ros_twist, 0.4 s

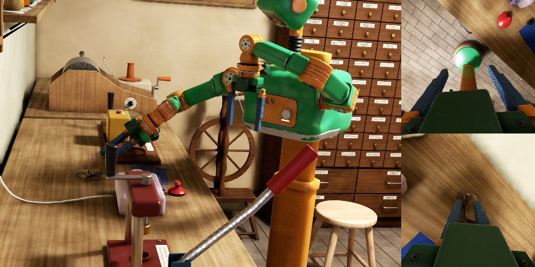R 428 -409 75, 58 -51 -63, -25 -85 46, 24. L 278 -30 226, 0 0 -100, 0 -100 0, 80. Camera 1732 752 607, -82 -52 -25, -55 83 8

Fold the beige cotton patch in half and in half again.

right_twist: {linear: {x: -0.002, y: 0.004, z: 0.010}, angular: {x: 0.05, y: -0.02, z: 0.00}}
right_gripper: {position: 0.024}
left_twist: {linear: {x: 0.000, y: 0.000, z: 0.000}, angular: {x: 0.00, y: 0.00, z: 0.00}}
left_gripper: {position: 0.080}
